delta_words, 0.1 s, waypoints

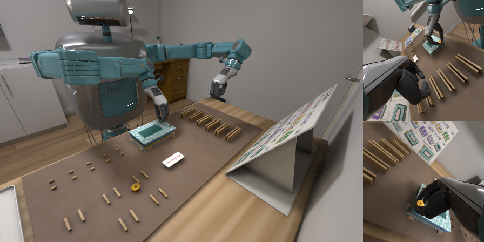R -79 368 636, 0 100 0, 60 0 -80, 16, tips 16 30 124, 24 60 125, 5 61 125. L 171 288 685, 0 100 0, 70 0 72, 2, tips 18 -35 106, 18 -59 108, 6 -44 74. Base. Camera 1230, 2 52 86, 100 -4 0

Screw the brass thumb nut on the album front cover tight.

R up 2 ccw 4 open 4t500497500i500503500m500502500 L right 1 near 1 tipaway 0 close 1t500500500i500500500m499500500 B500500500
